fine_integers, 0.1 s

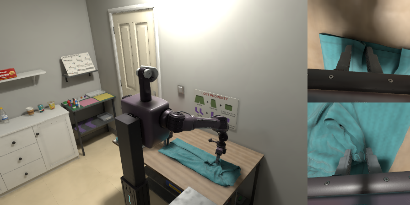R 500 -272 39, -25 4 -97, 92 31 -22, 28. L 410 189 27, -26 -7 -96, 96 -1 -26, 27. Base. Camera -697 -884 1100, 63 68 -39, 71 -70 -7
49974,-27176,3928,-17205,-23525,1730,2760,40967,18944,2726,-21077,-21075,3596,2726,0,0,0

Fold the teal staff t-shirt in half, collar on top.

50501,-27189,5927,-17188,-23524,1723,2760,41390,19014,3951,-21082,-21076,3591,2726,-10,2,0
